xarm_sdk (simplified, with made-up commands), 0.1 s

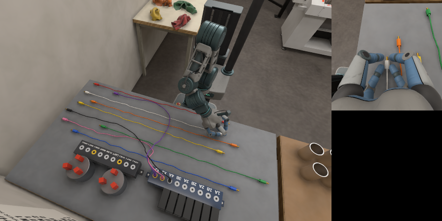R 443 235 37, -6 67 -74, 75 -46 -48, 26, tips 0 -23 158, 22 0 158, 0 23 157, -22 0 157. Base. Camera 929 117 806, -52 -22 -83, -42 91 2
arm.set_servo_cartesian([443.0, 235.4, 37.3, -147.0, -28.2, 41.6])
arm.set_gripper_position(140)
arm.move_thumb(0.0, -22.7, 157.5)
arm.move_index(22.3, 0.0, 157.7)
arm.move_middle(0.0, 22.7, 157.4)
arm.move_ring(-22.4, 0.0, 157.3)
base.move(0.0, 0.0, 0.0)

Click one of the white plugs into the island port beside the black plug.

arm.set_servo_cartesian([443.0, 235.5, 28.1, -147.3, -28.2, 41.5])
base.move(-0.1, 0.0, 0.0)
